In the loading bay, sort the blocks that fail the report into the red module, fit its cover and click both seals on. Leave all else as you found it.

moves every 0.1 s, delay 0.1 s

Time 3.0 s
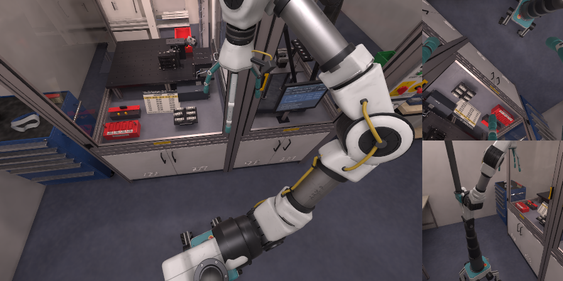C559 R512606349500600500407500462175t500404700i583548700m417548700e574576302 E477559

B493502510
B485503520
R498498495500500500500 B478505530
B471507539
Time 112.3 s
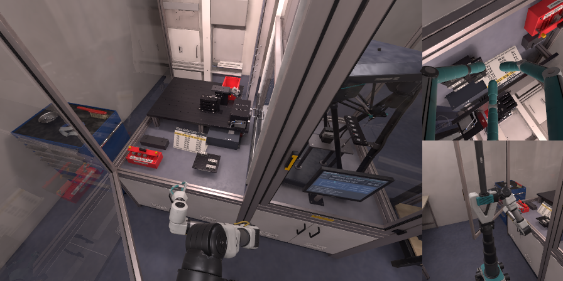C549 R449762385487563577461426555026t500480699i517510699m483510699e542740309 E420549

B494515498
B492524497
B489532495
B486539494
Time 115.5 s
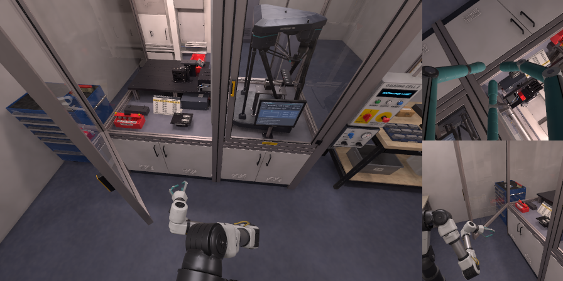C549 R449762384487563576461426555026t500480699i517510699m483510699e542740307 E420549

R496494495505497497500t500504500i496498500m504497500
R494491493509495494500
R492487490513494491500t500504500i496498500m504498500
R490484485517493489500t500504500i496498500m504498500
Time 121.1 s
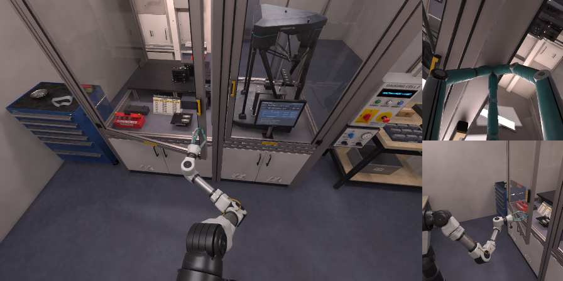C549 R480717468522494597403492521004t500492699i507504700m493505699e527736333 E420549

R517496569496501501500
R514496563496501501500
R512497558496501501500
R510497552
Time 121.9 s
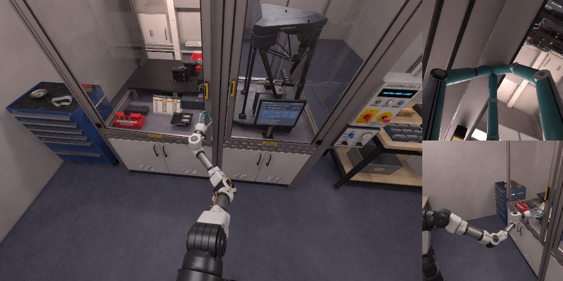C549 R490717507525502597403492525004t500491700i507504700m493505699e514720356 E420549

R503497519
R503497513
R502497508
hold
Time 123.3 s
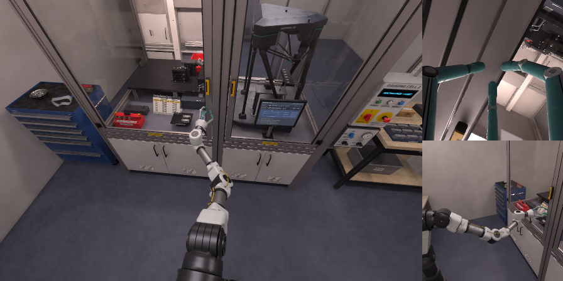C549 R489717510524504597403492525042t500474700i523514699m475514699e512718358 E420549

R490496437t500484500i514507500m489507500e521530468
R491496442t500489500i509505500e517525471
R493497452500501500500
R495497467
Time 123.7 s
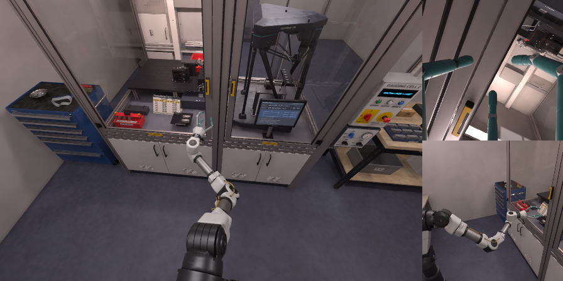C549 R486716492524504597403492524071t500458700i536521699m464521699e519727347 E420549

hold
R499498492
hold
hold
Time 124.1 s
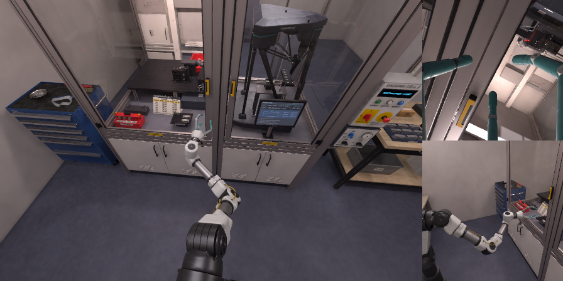C549 R485716488525505597404492525071t500458700i536521699m464521699e520729345 E420549

hold
hold
hold
R501498498
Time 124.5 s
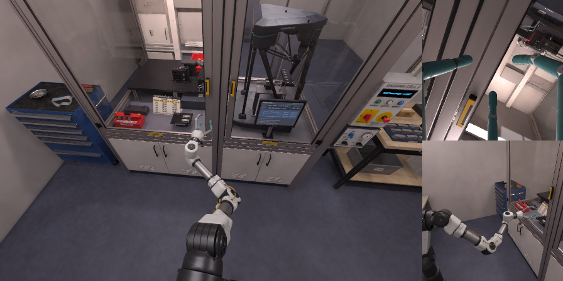C549 R485716487525504597404492525071t500458700i536521699m464521699e520729345 E420549

hold
hold
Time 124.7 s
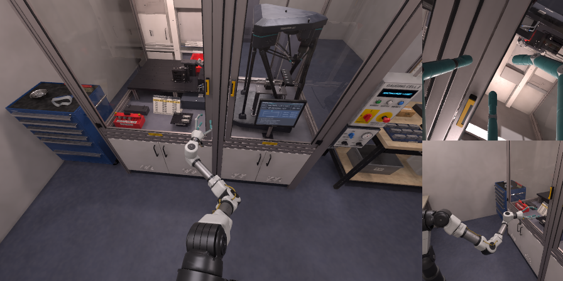C549 R485716487525504597404492525071t500458700i536521699m464521699e520729345 E420549

hold
hold
hold
hold
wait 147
done
